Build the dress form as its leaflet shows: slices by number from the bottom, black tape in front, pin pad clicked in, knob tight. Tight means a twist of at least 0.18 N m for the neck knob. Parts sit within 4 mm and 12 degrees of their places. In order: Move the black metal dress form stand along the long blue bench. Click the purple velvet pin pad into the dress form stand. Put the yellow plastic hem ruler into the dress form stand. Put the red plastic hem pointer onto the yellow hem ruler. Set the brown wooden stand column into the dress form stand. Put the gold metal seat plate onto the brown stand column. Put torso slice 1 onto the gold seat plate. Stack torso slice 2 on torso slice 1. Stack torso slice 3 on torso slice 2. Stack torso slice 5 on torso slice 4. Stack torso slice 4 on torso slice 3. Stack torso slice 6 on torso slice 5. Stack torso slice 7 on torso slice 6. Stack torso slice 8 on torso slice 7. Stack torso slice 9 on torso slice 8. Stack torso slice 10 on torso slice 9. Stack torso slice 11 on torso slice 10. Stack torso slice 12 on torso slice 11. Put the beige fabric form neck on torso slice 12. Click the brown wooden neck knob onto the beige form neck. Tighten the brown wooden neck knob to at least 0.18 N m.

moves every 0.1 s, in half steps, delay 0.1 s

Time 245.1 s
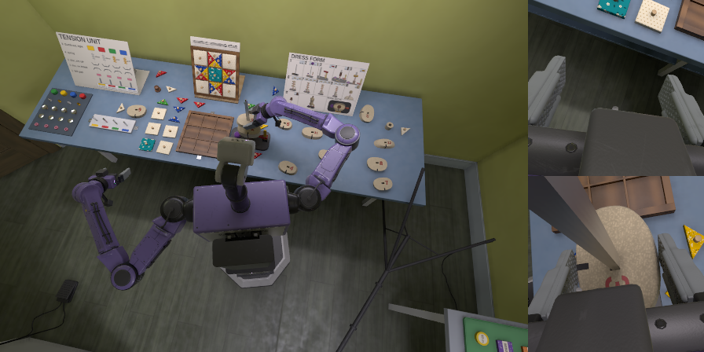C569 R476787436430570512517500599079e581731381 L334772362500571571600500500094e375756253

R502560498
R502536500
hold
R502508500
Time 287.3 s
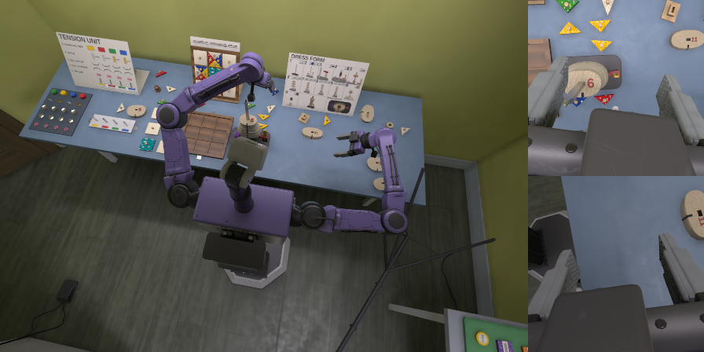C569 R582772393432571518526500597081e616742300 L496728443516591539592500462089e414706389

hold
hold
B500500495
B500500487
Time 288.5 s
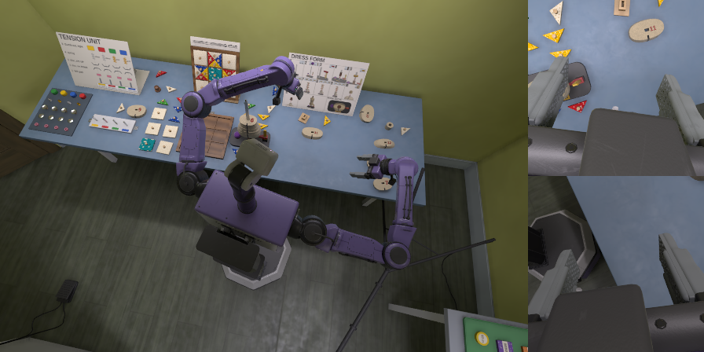C569 R600772369437571532546500589081e613742270 L526728436524591535582500443089e435706401

L502498499 B500500417
R500500497 B500500414
B500500412
L500500497 B500500411
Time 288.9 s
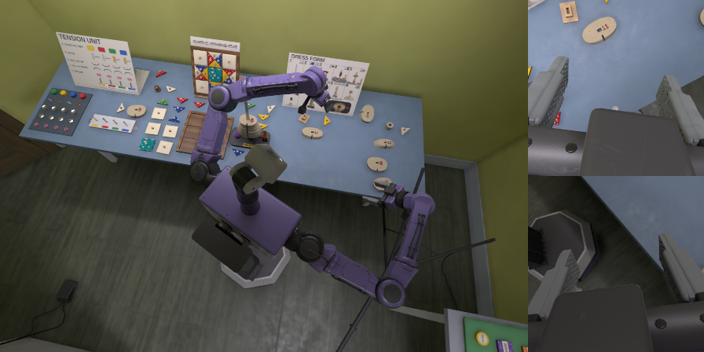C569 R613772340446571546565500576081e603742241 L556728422531591528567500426089e460706409

B500500412
B500500414
B500500417
B500500421
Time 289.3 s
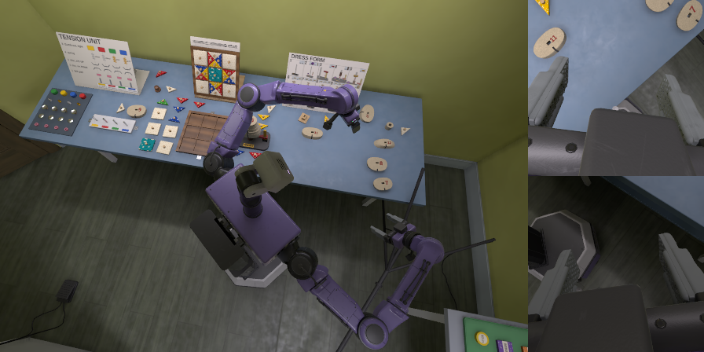C569 R619772302460571559583500556081e585742213 L587728396538591519544500410089e487706410

B500500426
R499500502 B500500432
B500500439
L499500504 B500500448
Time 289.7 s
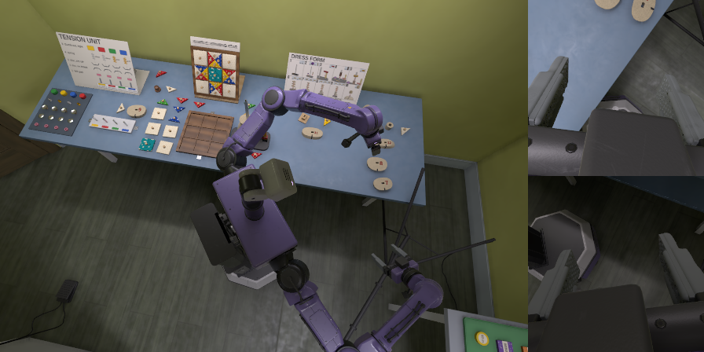C569 R616772274473570566593500538081e564742193 L604728372541591511525500403089e510706406

B500500457
R499498504 B500500466
L497500504 B500500475
L498500504 B500500485
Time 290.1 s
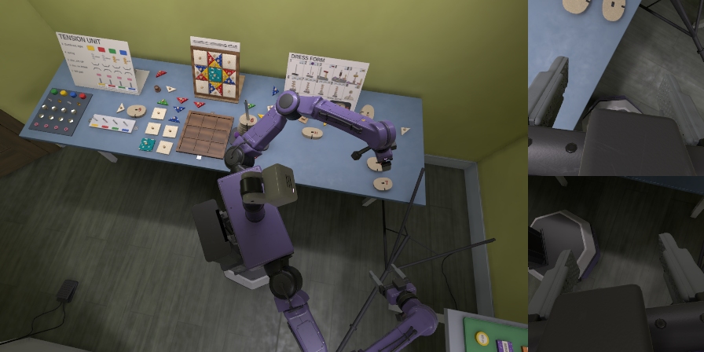C569 R612772258481570568596500527081e550742183 L612728358542591506514500401089e523706401

R502500504 L498500504 B503500495
B513500500
B529500501
L508504505 B545500500
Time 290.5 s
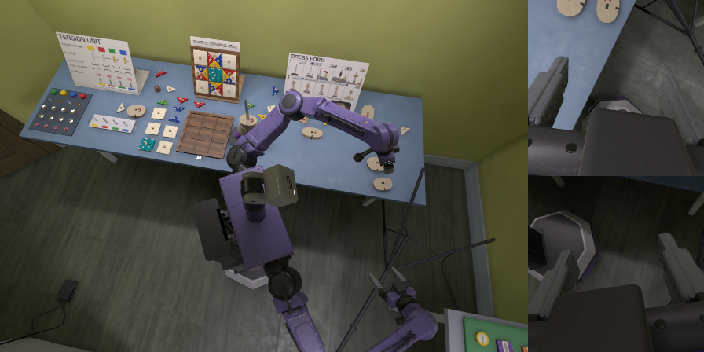C569 R614772257483571569597499525081e549742182 L614727356543590506512500401089e527706401

B554500500
B556500501
B549500501
B536500500
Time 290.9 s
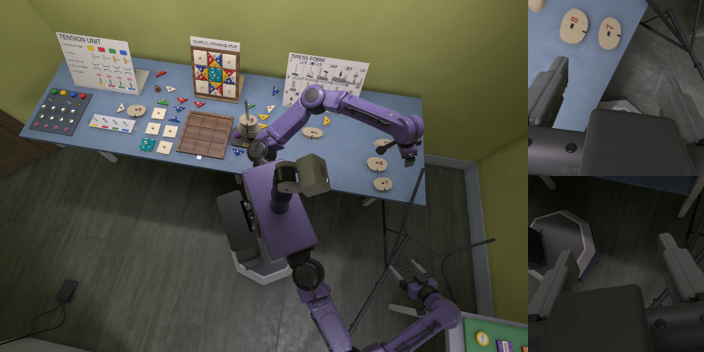C569 R636773265482571568597500525081e567742188 L636729364542591505512500401089e546706408

B519500500
R488494497
hold
hold
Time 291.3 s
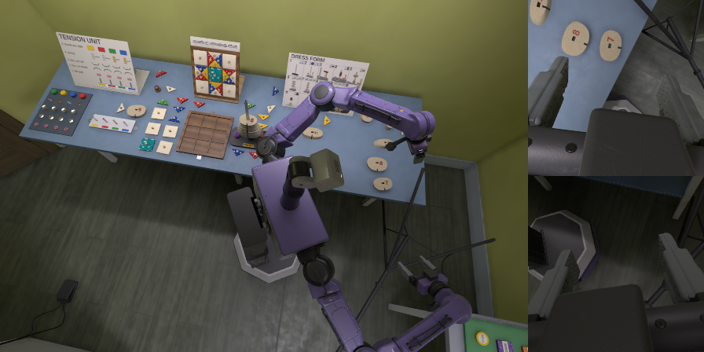C569 R641772267482571568597500526081e577742192 L642728367542591505512500401089e555706411

hold
hold
hold
hold
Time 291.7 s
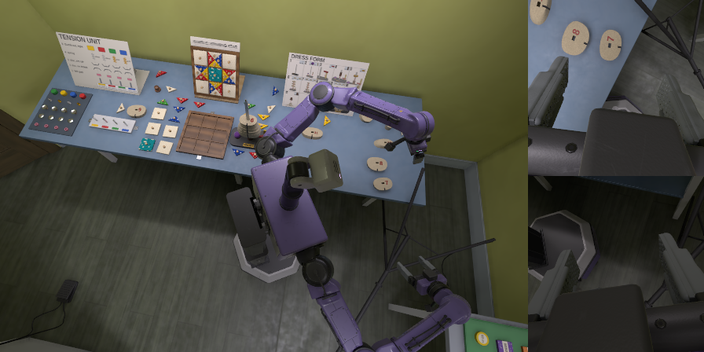C569 R641772267482571568597500525081e576742192 L642728366542591505512500401089e555706411

hold
hold
hold
L502536500
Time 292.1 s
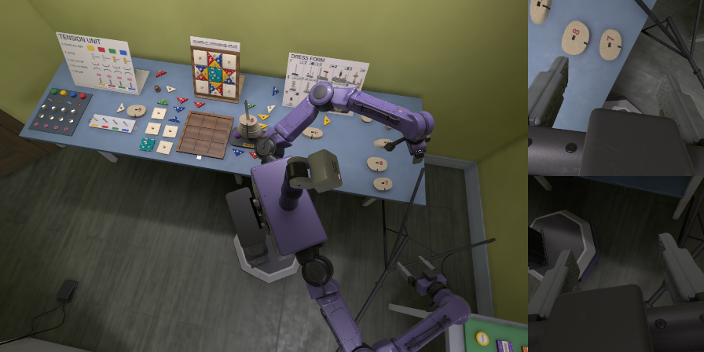C569 R641772267482571569597500525081e576742192 L642728366542591505512500401089e555706411

L500572498
L500612498e505546533
L500634498e507558537
L500648498e511568535
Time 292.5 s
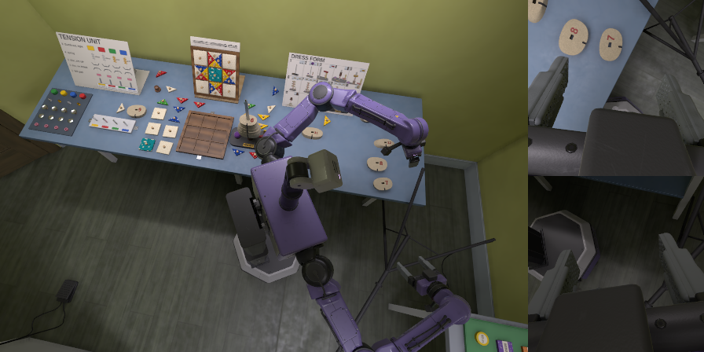C569 R641772267482571569597500525081e576742192 L642736366542591506513500401089e555708413

L500654498e509566531
L498656496e510570527
L498656496e510566521
L498658496e513570515
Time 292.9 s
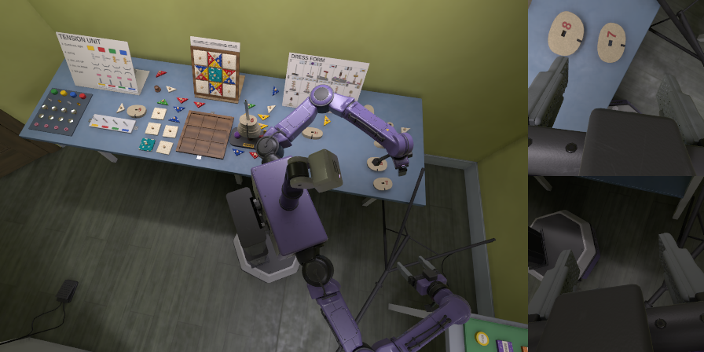C569 R641772267482571569597500525081e576742192 L642762366542591506513500401089e556718418

L500658498e513568509
L500658498e511570507
L500658500e512572503
L500658498e512574499
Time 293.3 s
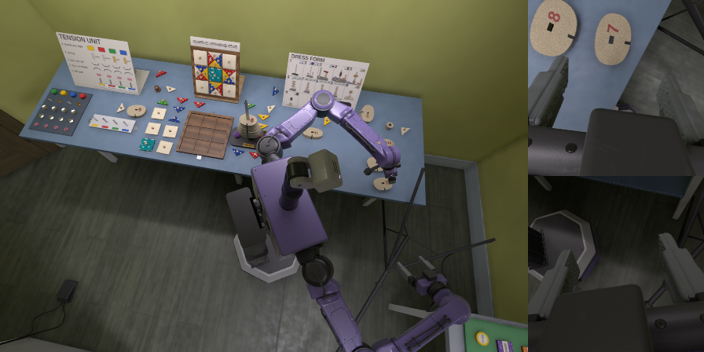C569 R641772267482571569597500525081e576742192 L642786365542591506513500401089e558729420

L500654498e512576495
L500640496e515566489
L500616496e511556487
L498578496e509538489
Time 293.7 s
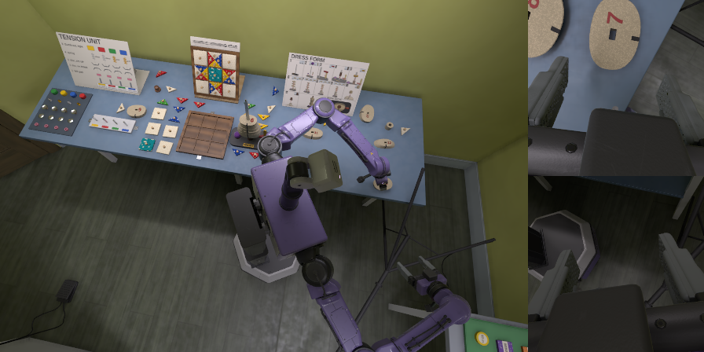C569 R641772267482571568597500525081e576742192 L642809365542591506513500401089e561740420

L500542498
hold
hold
hold
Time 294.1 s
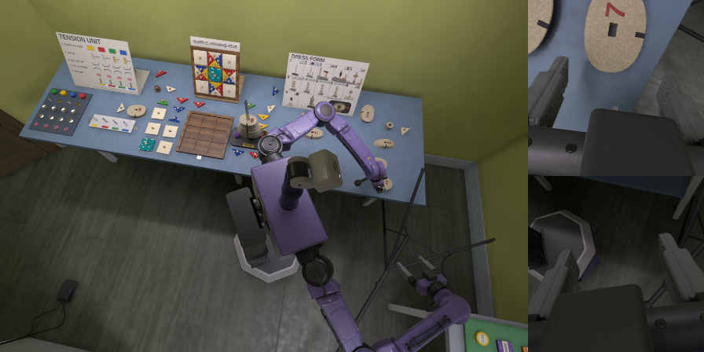C569 R641772267482571568597500525081e576742192 L642817365542591506512500401089e561745418

hold
L516506503501500488500
L533514509502500476500
L553524513503500462500
L565528514504500454500e498538498
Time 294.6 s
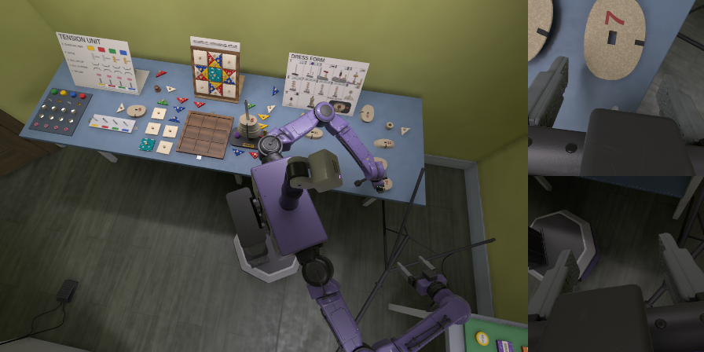C569 R641772267482571569597500525081e576742192 L645818365548588506513500401089e561746419

L563532512506500454500e499548494
L555536509505500460500
L538544505503500470500
L522550504502500482500
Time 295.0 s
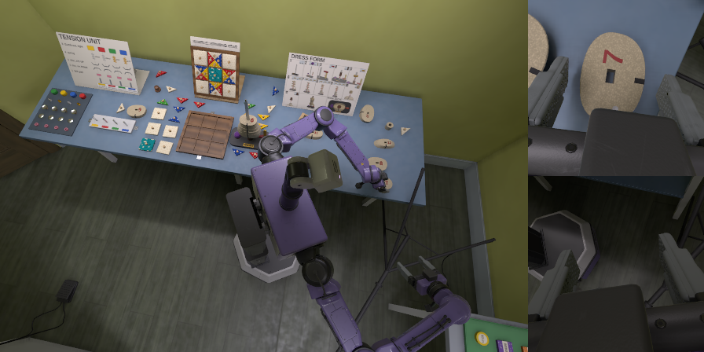C569 R641772267482571569597500525081e576742192 L654823367566575509513500401089e561752418

L508540503
L502524500
hold
hold
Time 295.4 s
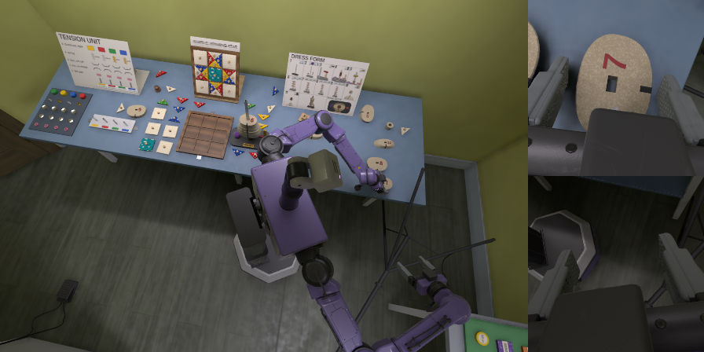C569 R641772267482571569597500525081e576742192 L656829368570571509513500401089e562757416

hold
L500500500500500500460
L500500500500500500460
L500500500500500500460
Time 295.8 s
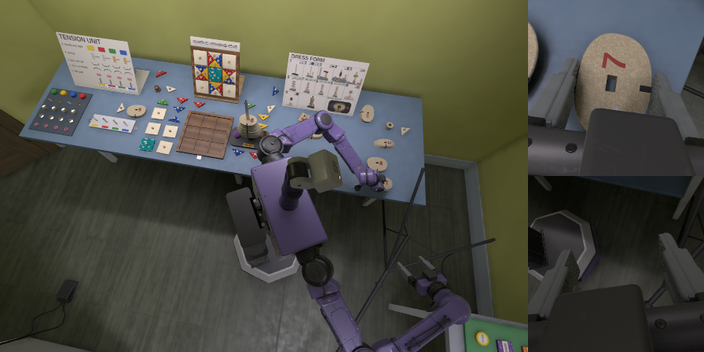C569 R641772267482571569597500525081e576742192 L656829368570571509513500401071e562757416

L500500500500500500490
L500496500500500500490
L500476500500500500490
L500452500
L500436500
L500434502
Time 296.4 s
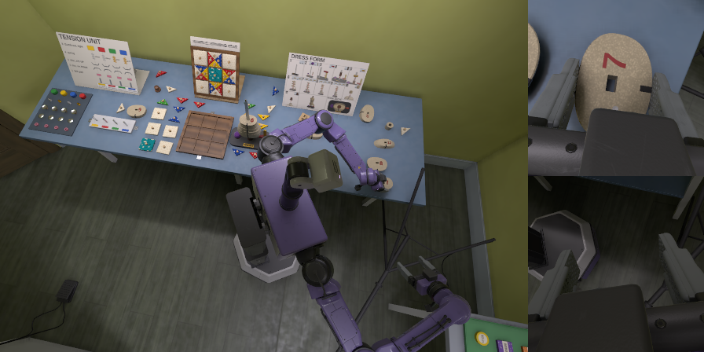C569 R641772267482571569597500525081e576742192 L656827368570571509513500401069e562755416

L500452502
hold
L500488500
hold
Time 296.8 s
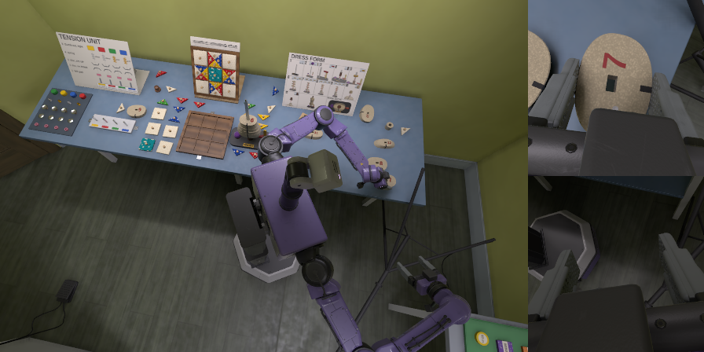C569 R641772267482571569597500525081e576742192 L656818368570571509513500401069e561751418

hold
hold
L500468500e493490509
L502434500
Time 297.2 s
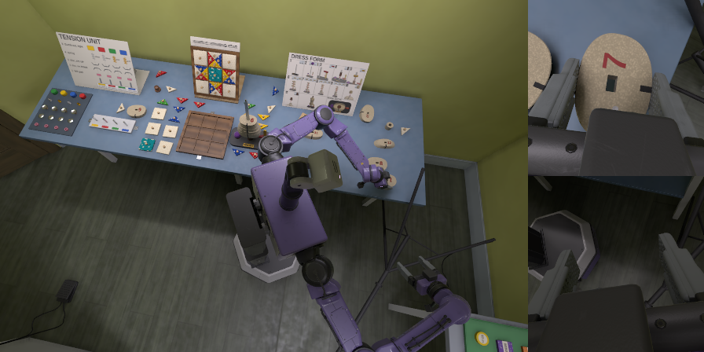C569 R641772267482571569597500525081e576742192 L656818368570571509513500401069e561750418

L502394500
L500372500
L500360500e489434515
L500354500e489436511
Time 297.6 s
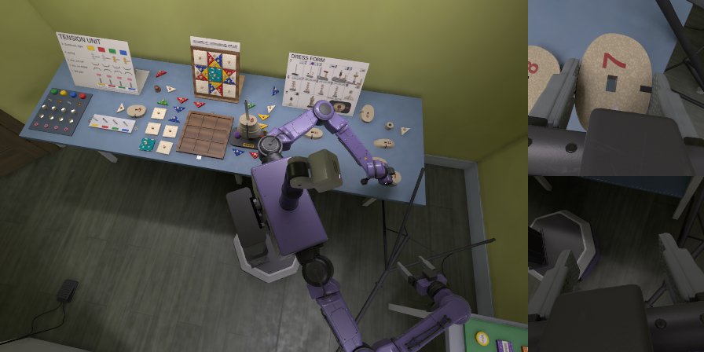C569 R641772267482571569597500525081e576742192 L656803368570571509513500401069e560745420

L498352500e487434509
L498350500e488432505
L498350498e488434501
L498350500e488434497
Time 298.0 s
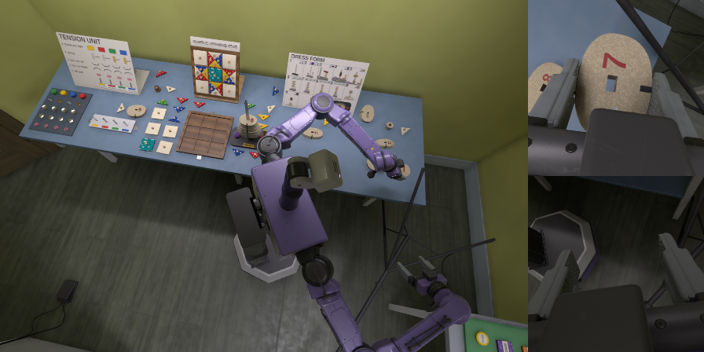C569 R641772267482571569597500525081e576742192 L656781368570571509513500401069e558735421

L500350500e491436491
L500350502e489434489
L500350500e491440485
L498352500e492440481
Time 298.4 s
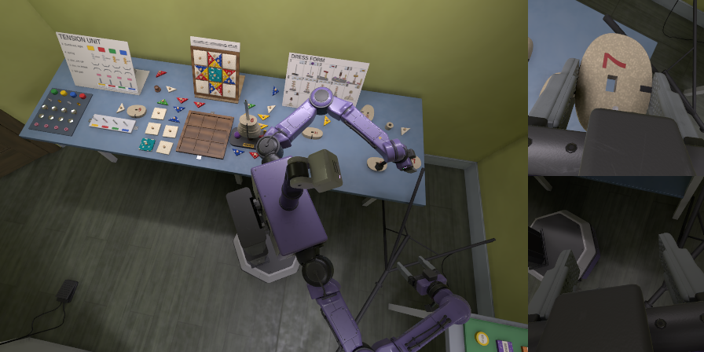C569 R641772267482571569597500525081e576742192 L656758368570571509513500401069e557725421

L498352500e494444477
L498356500e494444473
L500370500e496450472
L500390500e498458472
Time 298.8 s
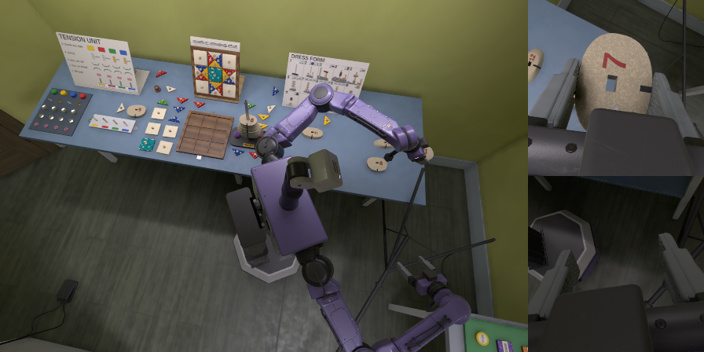C569 R641772267482571569597500525081e576742192 L656738368570571509513500401069e556716417

L500426500
L500458500
hold
hold
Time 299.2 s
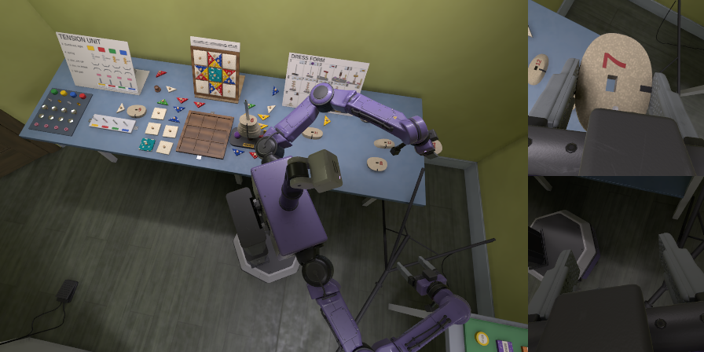C569 R641772267482571569597500525081e576742192 L656724368570571509513500401069e556710414

hold
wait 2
B500500505
B500500513
B500500524
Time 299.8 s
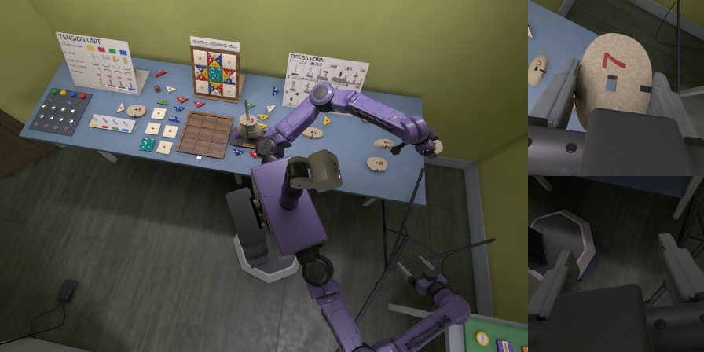C569 R641772267482571569597500526081e577742192 L656723368570571510513500401069e556710414

R500500504 L500500504 B500500534
L499500506 B500500544
B500500553
R499498504 L497500504 B500500560
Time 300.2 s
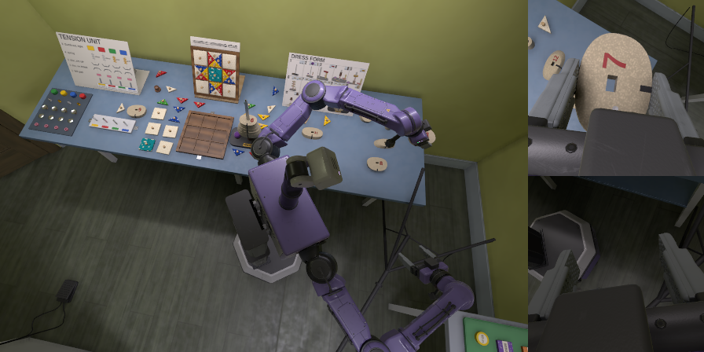C569 R644772279476570567594500534081e587742198 L651723381569571516522500402069e546710417

B500500567
L497500503 B500500573
B500500579
R499500502 B500500583
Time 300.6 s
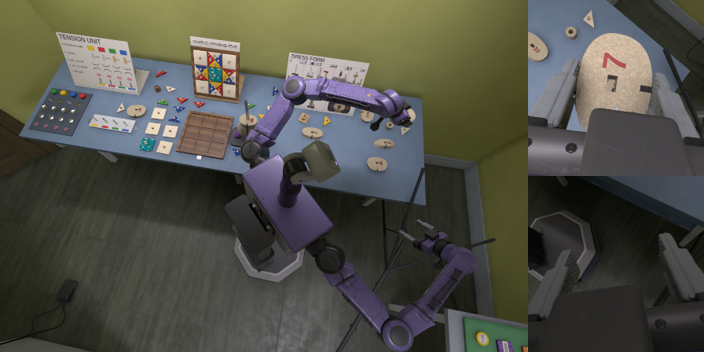C569 R648772304464571561586500550081e606742214 L635724405565571528539500408069e526710423

R499500502 B500500586
B500500588
B500500589
B500500588
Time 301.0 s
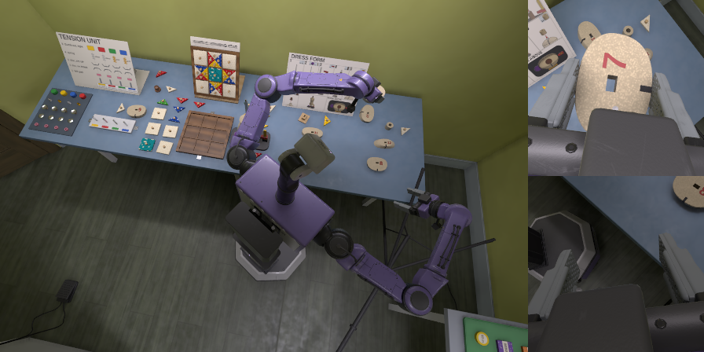C569 R645772337451571551572500569081e626742240 L609724433556571542560500420069e499710424

B500500586
B500500583
B500500578
B500500573
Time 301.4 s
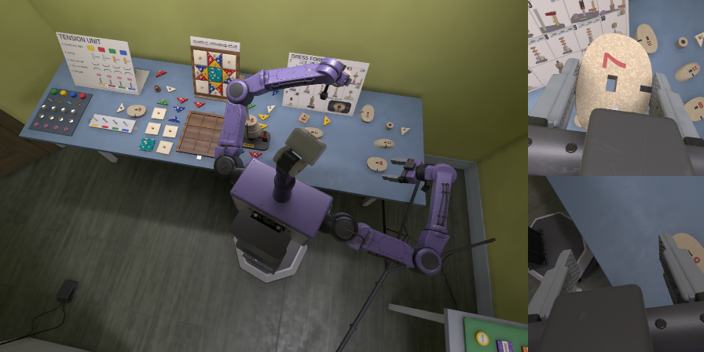C569 R634772369440571538553500585081e639742270 L576724453545571554577500436069e472710418

B500500566
B500500559
B500500551
R501500497 L502500499 B500500543
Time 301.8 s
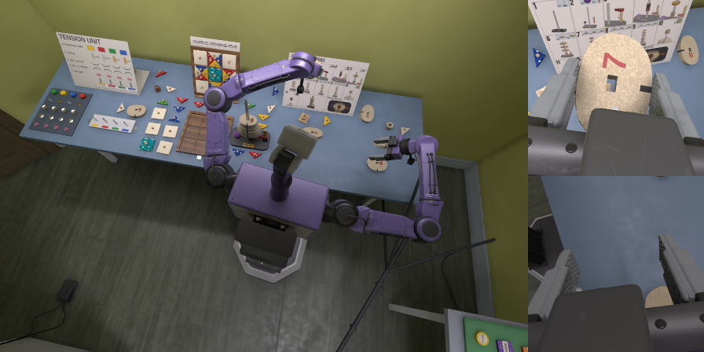C569 R621772392434571526537500593081e644742295 L548724464534571562588500452069e452710409

L503500498 B500500533
R503500496 B500500522
B500500512
L505498497
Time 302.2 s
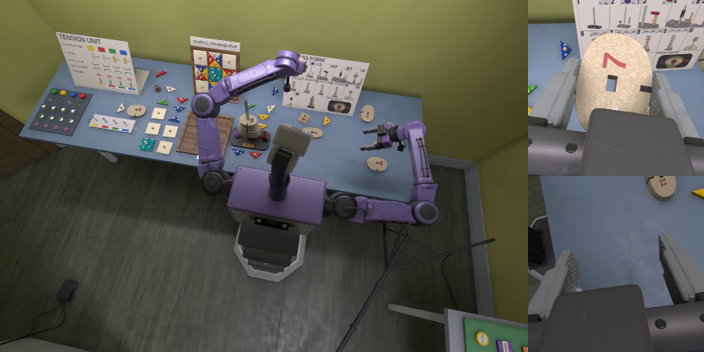C569 R613772402432571520528500596081e645742308 L533724467528571565592500460069e443710403

L504498498
hold
hold
hold
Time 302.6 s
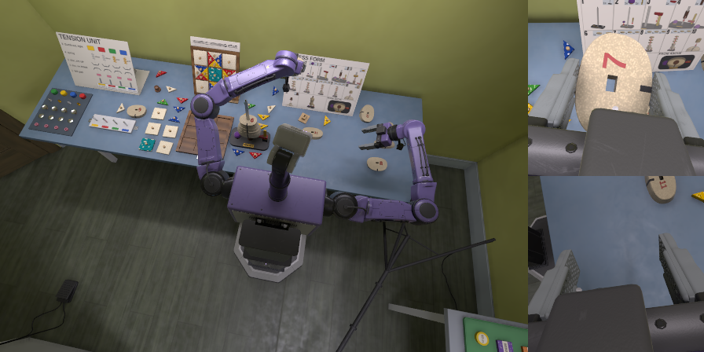C569 R612772403432571519526500596081e645742309 L532723467527571565592500462069e442710402

L479500492500512500500
L458502482500524500500
L434504471500538500500
L418506466500548500500e387550489
L408506464500554500500e381560483
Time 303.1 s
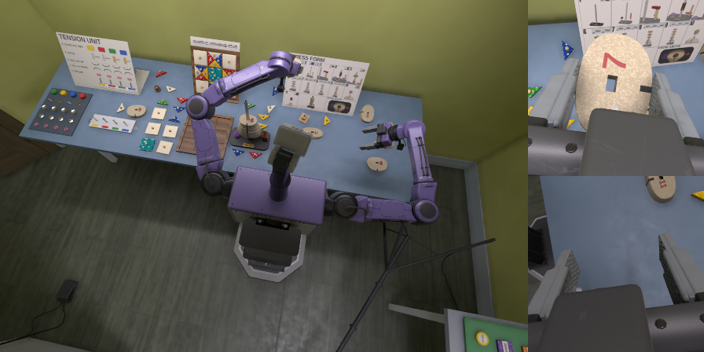C569 R612773403432570519526500596081e645742309 L529724465531571563590500456069e435712402

L405508463500556500500
L407508462498556501500
L406508460498556501500
L405506458498556501500
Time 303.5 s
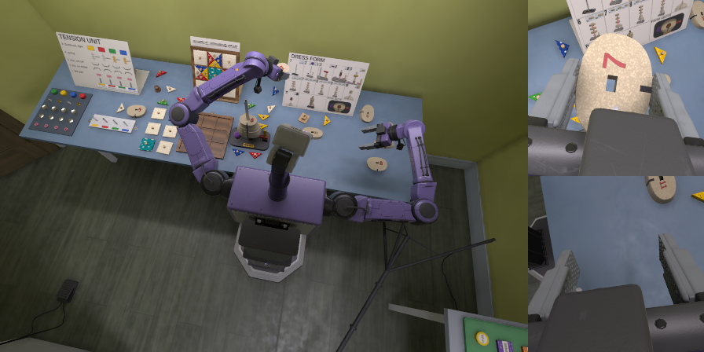C569 R612772403432571519526500596081e645742309 L514725459549571551572500430069e418721399

L405506456500556500500e423548459
L404506456500556500500e432546459
L403506457500556500500
L404506459498556501500
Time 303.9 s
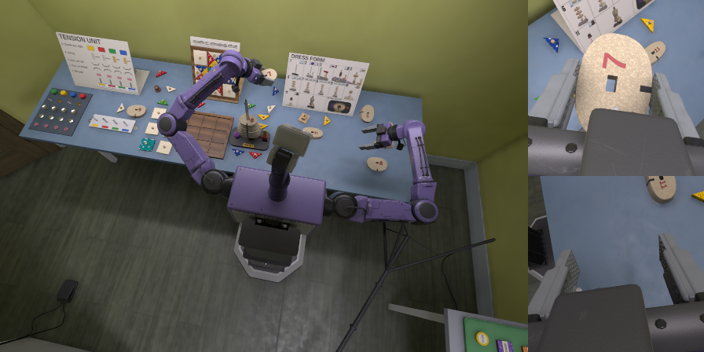C569 R612772403432571519526500596081e645742309 L500726452561571535549501413069e405728392

L404506459498556501500
L403506457497556499500
L402506455499558498500
L404506455499558498500
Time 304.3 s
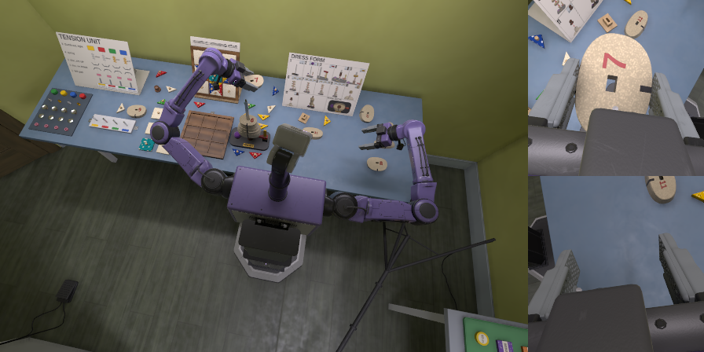C569 R612772403432571519526500596081e645742309 L485727446569571516522500402069e398732386

L413510457500556500500
L448518460500546500500
L492530464498536501500e498516501
L533536471498522501500
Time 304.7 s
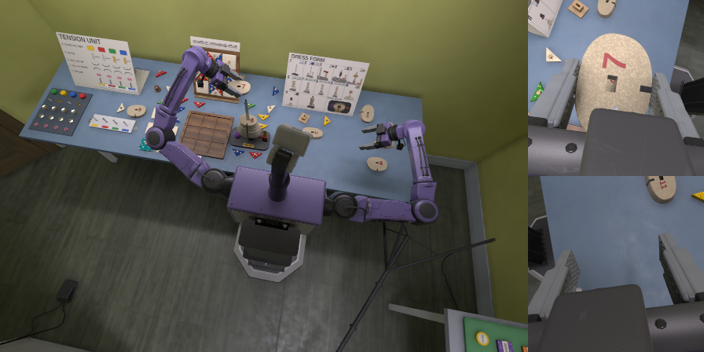C569 R612772403432571519526500596081e645742309 L472728439571571496493501400069e394734382

L556536478
L549526486
L532516492500502500500
hold
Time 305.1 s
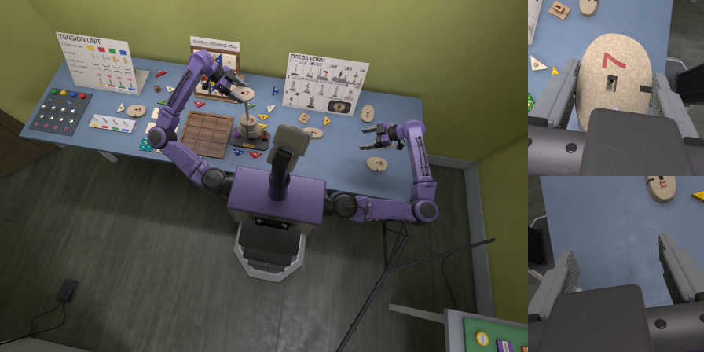C569 R612772403432571519526500596081e645741309 L478734435570571488484500401069e395736384

hold
hold
hold
L499514498
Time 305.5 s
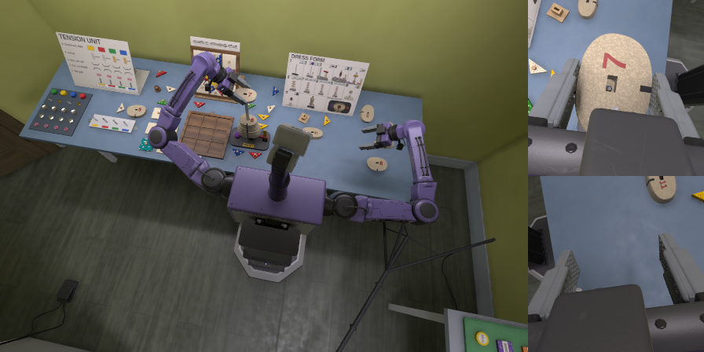C569 R612772403432571519526500596081e645741309 L479734435570571488484500401069e395736384

L499528498
L496538497
L497538499
L497526499
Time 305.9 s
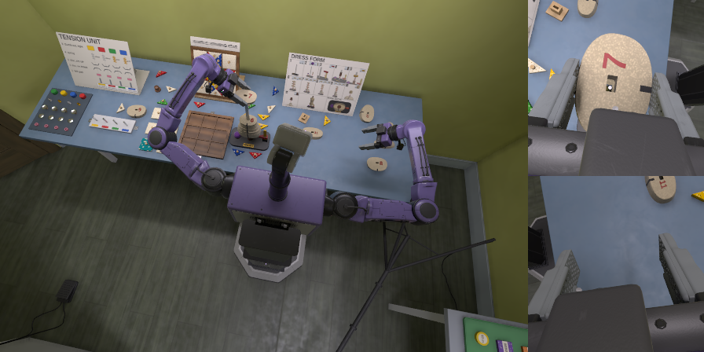C569 R612772403432571519526500596081e645741309 L479737435570571488484500401069e394737383

L500516500
hold
hold
hold
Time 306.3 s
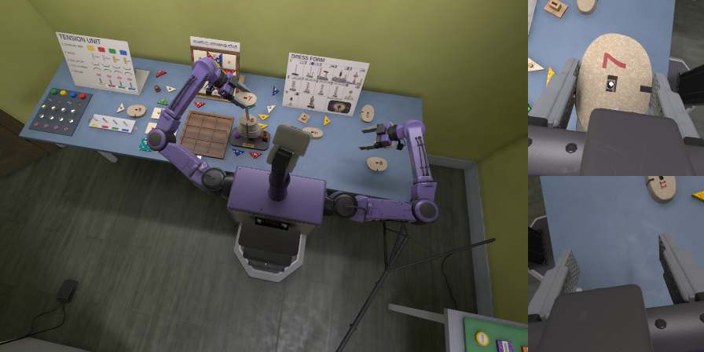C569 R612772403432571519526500596081e645741309 L479741435570571488484500401069e393738382

hold
L499516498
L499534498
L500550500
L498560501
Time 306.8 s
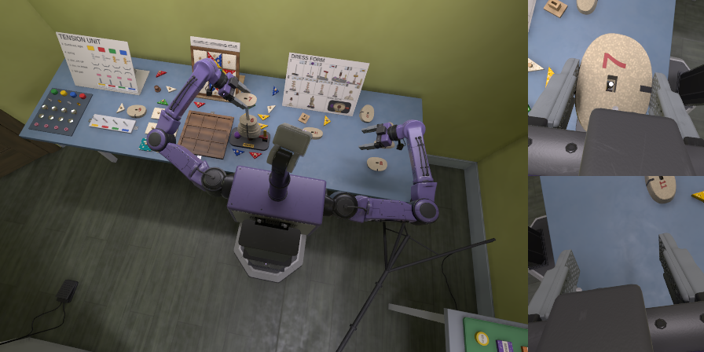C569 R612772403432571519526500596081e645741309 L479743434570571488483500401069e393738381

L498574501e487524486
L500592500
L500608500
L499616498
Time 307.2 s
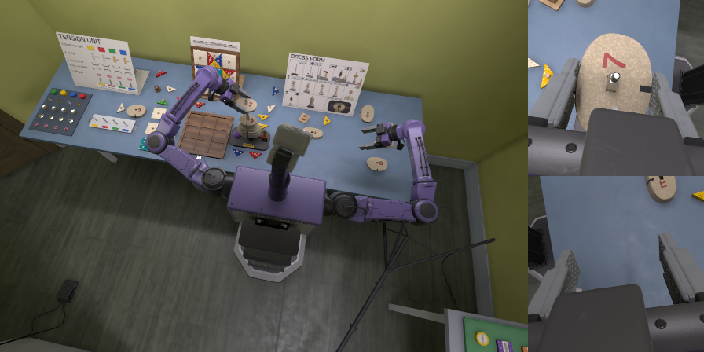C569 R612772403432571519526500596081e645742309 L479753434570571488483500401069e391741379

L499612498
L499602498
L499580498
L500560500
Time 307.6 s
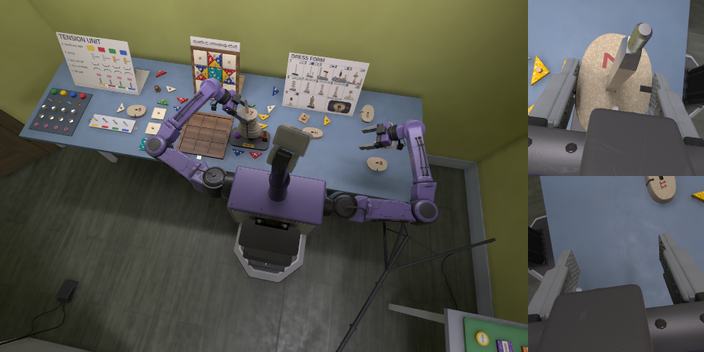C569 R612772403432571519526500596081e645742309 L479770434570571488483500401069e389745376

L500536500
hold
hold
hold
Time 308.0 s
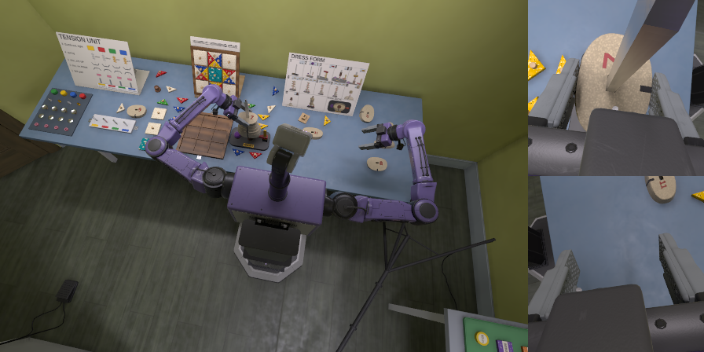C569 R612772403432571519526500596081e645742309 L479778434570571488484500401069e389746375

hold
L500500500500500500519
hold
hold
